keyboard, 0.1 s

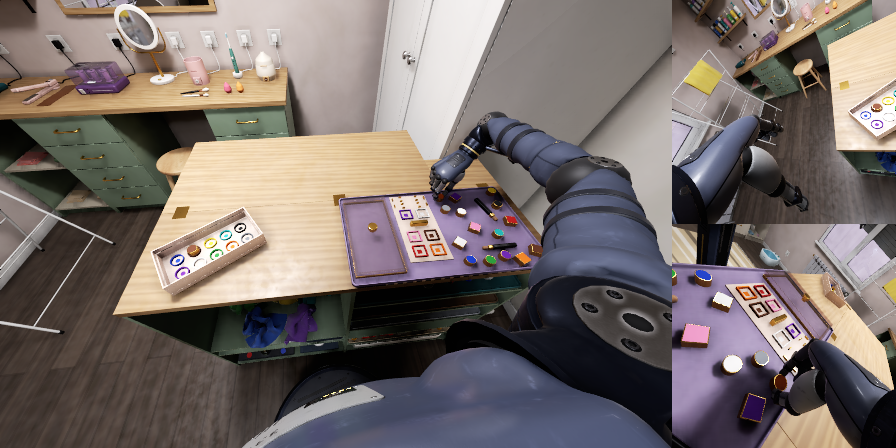R 331 511 525, 0 100 0, -89 0 -46, 10, tips 15 29 124, 15 64 125, 7 43 68, -10 40 61, -21 40 55. L -514 228 73, 0 100 0, 60 0 -80, 96, tips 15 12 123, 21 -106 124, 4 -106 125, -13 -107 122, -28 -104 102. Camera 537, 0 78 62, 100 0 0

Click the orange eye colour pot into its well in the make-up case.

R> r7 x10
